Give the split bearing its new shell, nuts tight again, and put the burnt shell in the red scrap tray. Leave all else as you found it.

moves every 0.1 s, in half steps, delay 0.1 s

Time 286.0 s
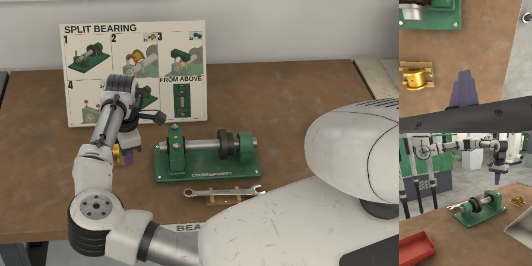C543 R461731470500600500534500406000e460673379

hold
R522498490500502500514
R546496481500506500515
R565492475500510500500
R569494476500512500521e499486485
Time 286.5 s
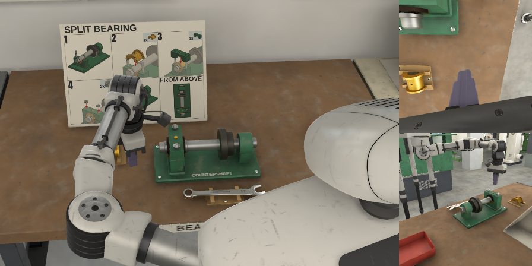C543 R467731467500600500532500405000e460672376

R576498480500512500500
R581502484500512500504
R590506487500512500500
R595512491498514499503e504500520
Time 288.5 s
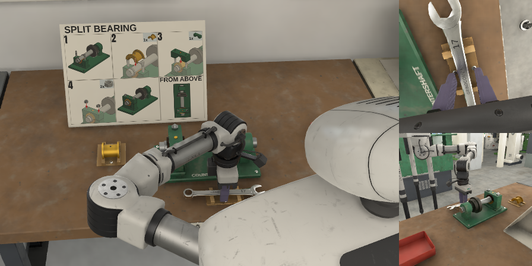C543 R522754463500600500508500400031e465682395

hold
hold
R500500500500500500469
hold
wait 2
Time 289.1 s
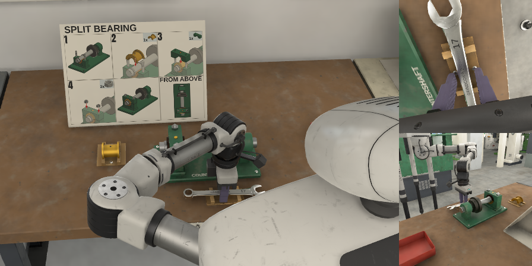C543 R522754464500600500508500400030e465682395

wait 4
R500498500
hold
R500496500
R500494500
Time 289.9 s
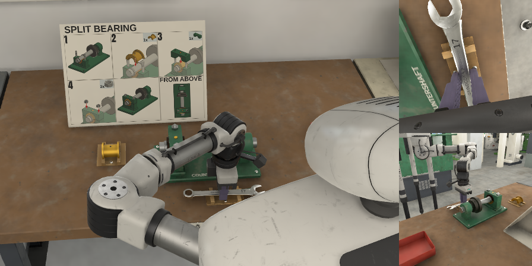C543 R522754464500600500508500400017e465682395

hold
R500496500
hold
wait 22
R500492500
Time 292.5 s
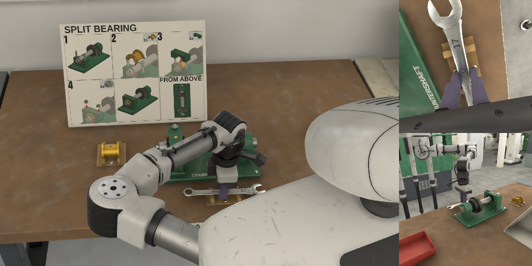C543 R522753464500600500508500400017e465681395

R500486500e502486501
R500482500
R500482500
R500480500
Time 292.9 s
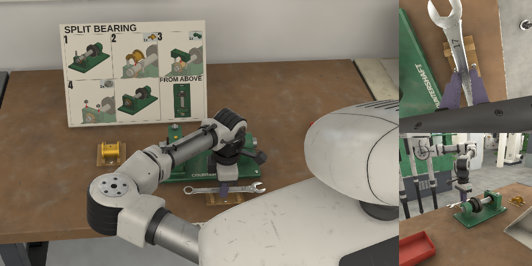C543 R522750464500600500508500400017e465679394

R500480500
R500480500
R500482500
hold
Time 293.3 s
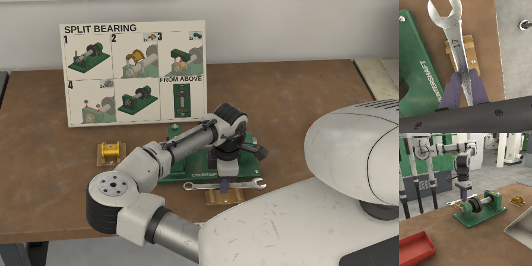C543 R522746464500600500508500400017e465677394

R502496501
hold
hold
hold
R490488499500498500500
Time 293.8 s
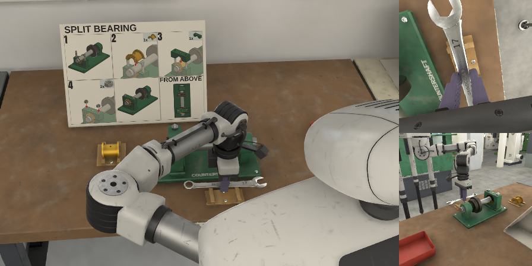C543 R522746464500600500508500400017e465677394

R480476498500496500500
R472466495500494500500
R468464496500494500500e493478477
R463464497500494500500
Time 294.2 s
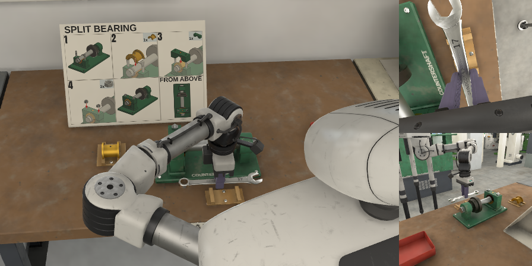C543 R518741463500600500510500401017e464676392

R461466498500494500500
R459468497500494500500
R457468497500492500500
R453470495500492500500e494484473
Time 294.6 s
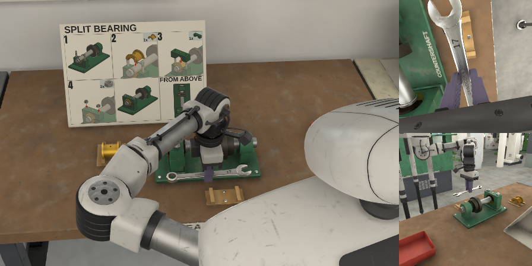C543 R509734462500600500516500401017e462672385

R451474497500492500500
R446478497500492500500
R442484498500492500500
R435486500500492500500e495492475
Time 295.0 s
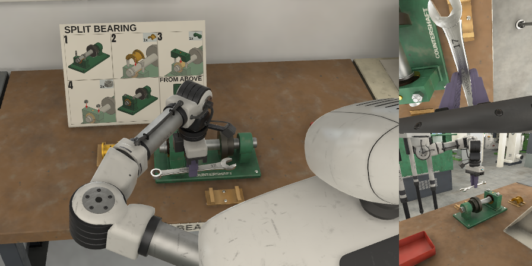C543 R500730462500600500520500402017e461670381

R430488503500492500500
R423488505499490502500
R423488505500490500500
R423490505500492500500e498498487
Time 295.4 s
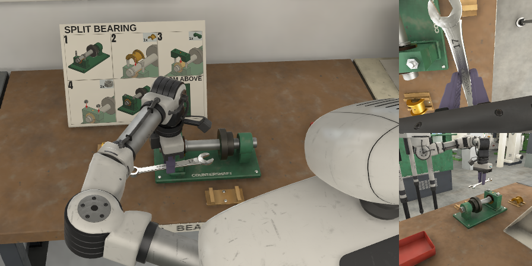C543 R483727463500600500527500404017e460670375

R427492506500492500500
R434494508499492502500
R446496512499494502500
R460498514500496500500
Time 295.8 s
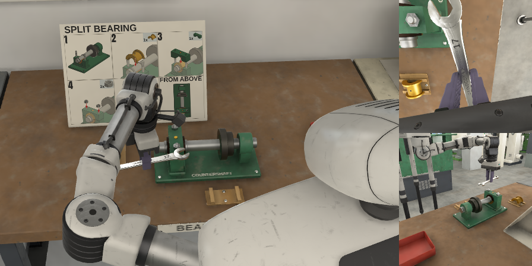C543 R470726464500600499532500405017e460670375

R472500516500496500500
R481504515
R487510515e503500511
R491516516502498501500
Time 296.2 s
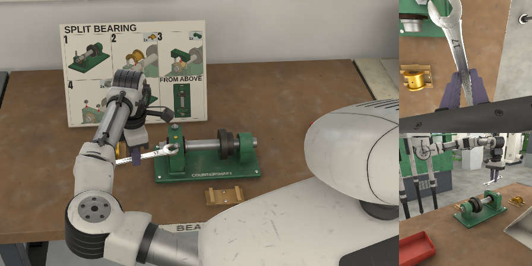C543 R465727467500600499534499406017e460671377

R491520514
R492522512
R493522510
R496514507
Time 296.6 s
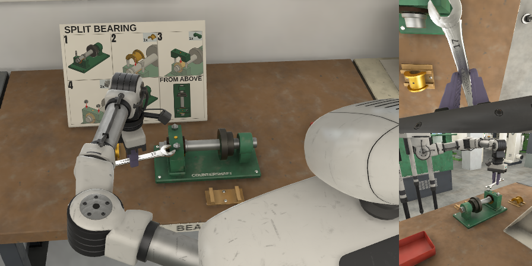C543 R464731470500600500535500406017e460673379

hold
hold
hold
R501498503
R503496505
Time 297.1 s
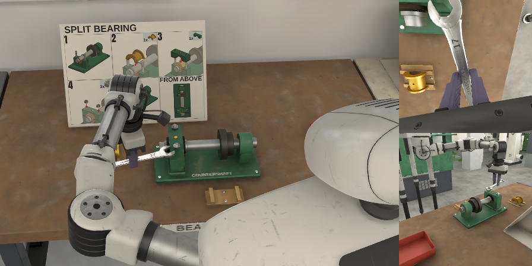C543 R464732470500600500535500406017e460674380

R504496506
R506496506
R506498506
R506498506
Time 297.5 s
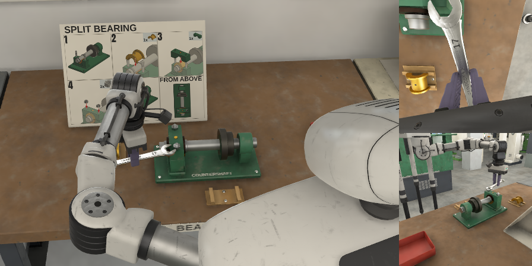C543 R465731472500600500535500406017e461673381

R506498506
R508498507
R508498507
R508500507
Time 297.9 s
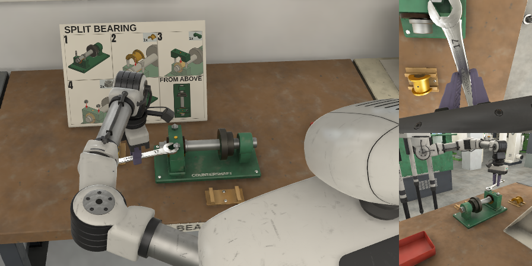C543 R466731473500600500534500406017e461673382

R506500506
R508498507
R506498506
R507498504500498500500e503492505
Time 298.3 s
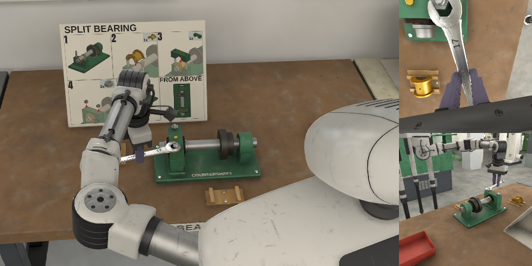C543 R468731474500600500534500406017e461674383

R505500504
R507500504
hold
hold
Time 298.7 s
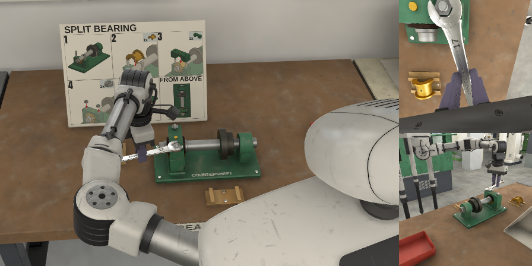C543 R469731475500600500535500406017e462673384

hold
R503498499500496500500
R504498495500492500500
R504498493500488500500
R504500493501488498500
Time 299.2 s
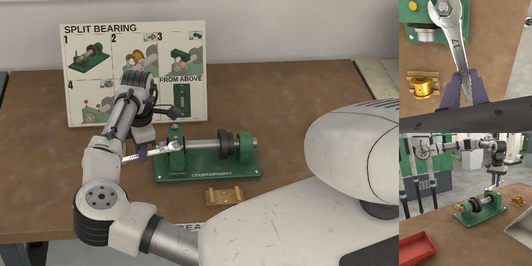C543 R469731474499600500538500408017e462673384

R504500493501488498500
R504500493500488500500
R504500493498488499500
R504500493500488500500
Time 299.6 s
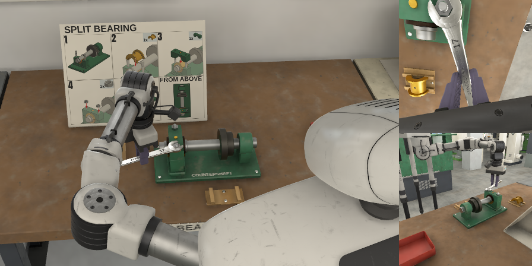C543 R470731472500600500545500410017e461673382

R504500493500488500500
R504500493500488500500
R504500493498490499500
R504500493498490499500
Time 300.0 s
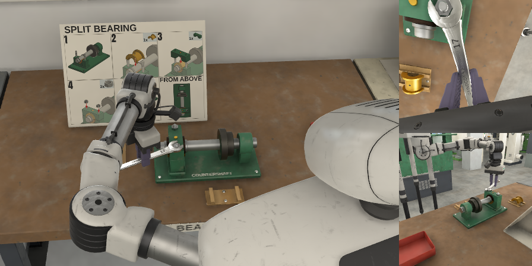C543 R471731471500600500550500414017e461672381

hold
R501500498500496500500
R500500500
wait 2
R504500495500492500500e499492496
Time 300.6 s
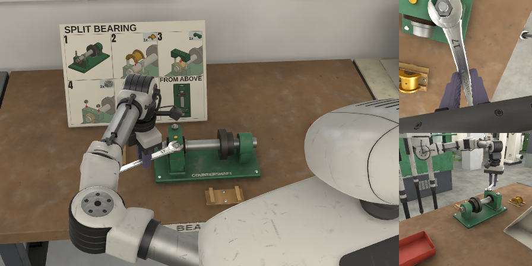C543 R471731470500600500553500415017e461672380

R507500490500484500500
R508502488500480500500
R508502488500482500500
R509500490498482499500
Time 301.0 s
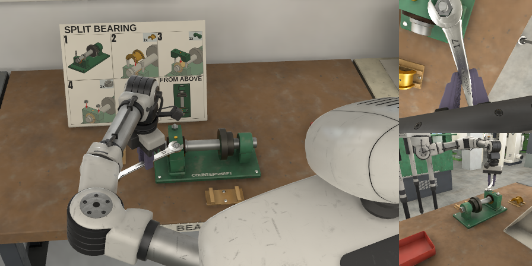C543 R473732468500600500561500421017e460671379

R510500489498480499500
R510498489500480500500
R509500490500480500500
R509498490500480500500e500490494
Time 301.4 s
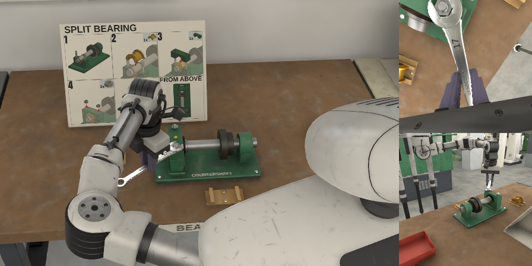C543 R475732466500600500572500431017e460671377

R509498490500480500500
R511500491500480500500
R511500491500480500500
R513500494500480500500
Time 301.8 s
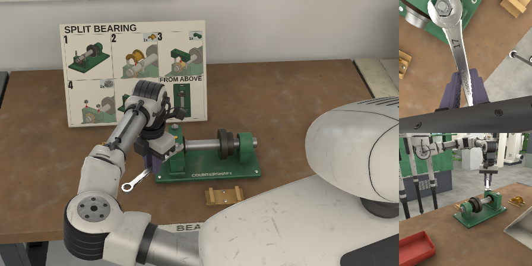C543 R477732464500600500581500441017e460670375

R511500493500480500500
R510500495500480500500
R510498495500482500500e501490496
R507498498500486500500
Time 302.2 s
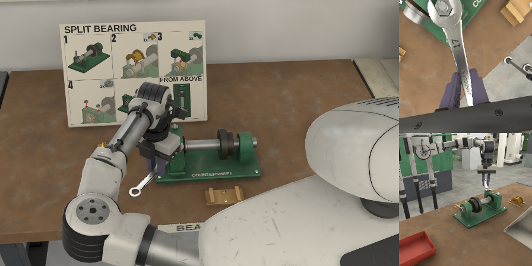C543 R480732462500600500587500451017e460669374

hold
hold
hold
R497500495
R495500488
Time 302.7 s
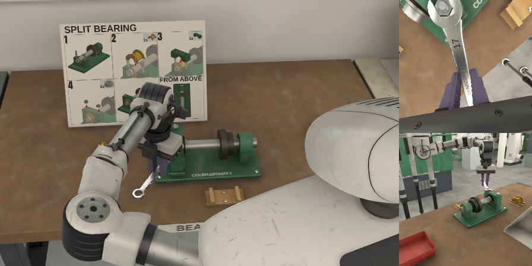C543 R481732462500600500588500453017e460668374

R495500484
R495498484
R495498484
R495500484
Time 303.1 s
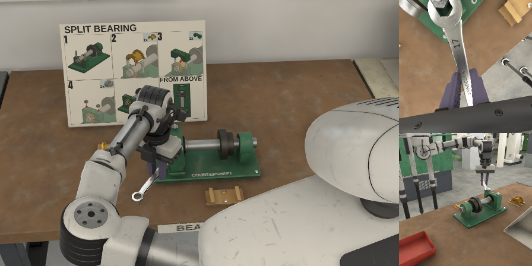C543 R480732459500600500589500453017e459669371

R495500484
R492500487500500500500
R484498499500510500500
R471496512500518500500
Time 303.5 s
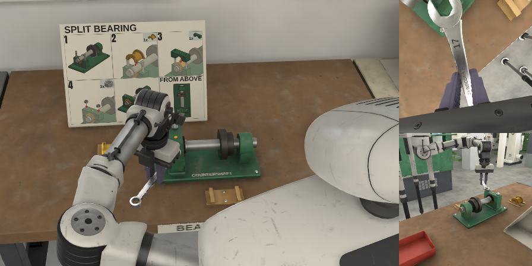C543 R479732456500600500589500454017e459669368

R462496521500524500500e502500513
R458494524500526500500
R462494528500528500500
R463494530500528500500
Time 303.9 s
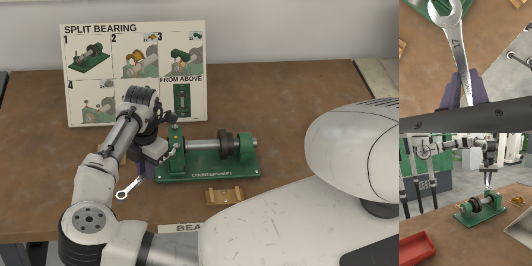C543 R471731460500600500579500439017e459670371

R466498533500526500500
R469498536502526501500
R475498538501526503500
R479498538501524503500e509500537
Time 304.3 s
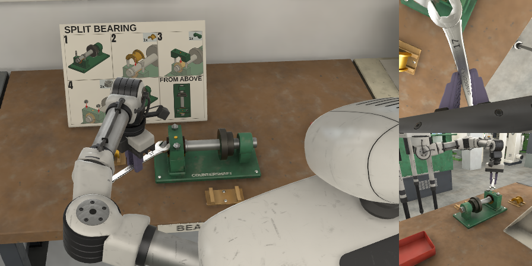C543 R464731467501600500567500425017e460672378

R485500539500522500500
R487500540500522500500
R489500541500522500500
R492500539502520501500
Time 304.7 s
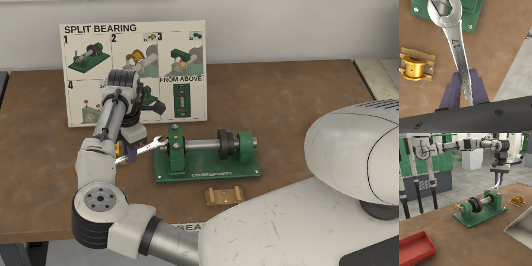C543 R461731475500600499554499416017e462673386

R496500539502518501500
R498502537500516500500
R501502536500516500500e515498538
R503504537500514500500
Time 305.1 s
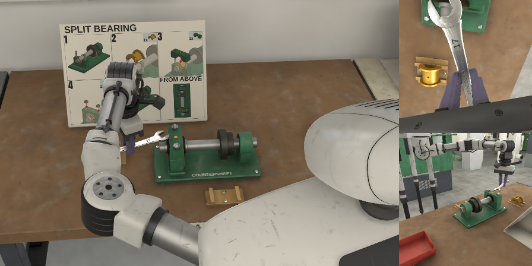C543 R460731482500600500544500410017e464674392

R506502533502512501500
R507504530500510500500
R505500518
hold
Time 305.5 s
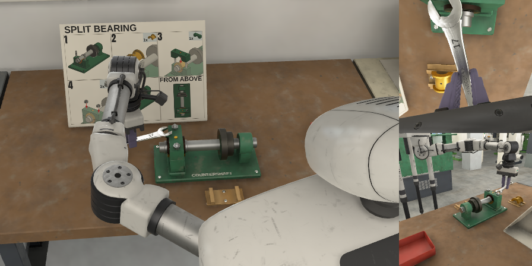C543 R462732489500600500535499406017e468675400

hold
R500498500502500501500
R500498500
R502498501
